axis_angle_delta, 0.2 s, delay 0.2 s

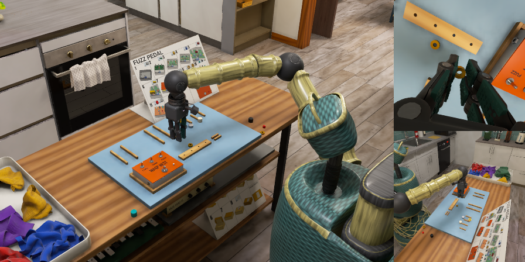R 659 99 104, 0 0 -100, -21 98 0, 15. Base. Camera -418 999 1080, 60 -56 -57, -68 -73 0

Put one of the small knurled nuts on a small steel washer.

position: -1.9 11.7 1.7; rotation: 0.00 0.00 1.00 40.7; gripper: 0.0
base: 0.0 0.0 0.0
